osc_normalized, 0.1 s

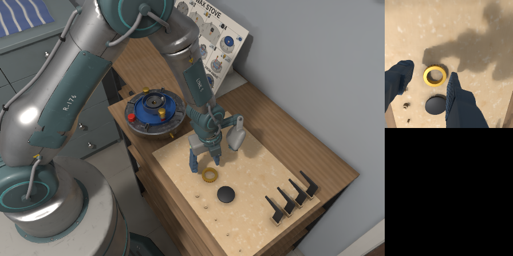R 475 -129 72, 14 -6 -99, 90 -42 15, 60. Camera 70 -460 893, 43 45 -78, 72 -69 -1

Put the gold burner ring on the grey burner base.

[-0.002, -0.031, -0.052, 0.000, 0.000, 0.000, -0.32]
